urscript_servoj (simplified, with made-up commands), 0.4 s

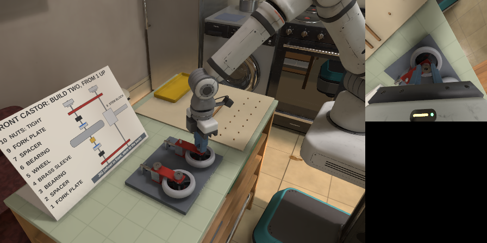R joints -49 37 98 0 45 166, 426 424 886, 0 -1 -100, -90 44 0, 24. Torso joints 480. Camera 87 975 1453, 48 -65 -59, -81 -59 -1
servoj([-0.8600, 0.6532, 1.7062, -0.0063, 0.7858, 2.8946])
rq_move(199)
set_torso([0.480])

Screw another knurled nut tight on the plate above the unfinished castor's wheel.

servoj([-0.8620, 0.6502, 1.7099, -0.0091, 0.7786, 2.7374])
rq_move(164)
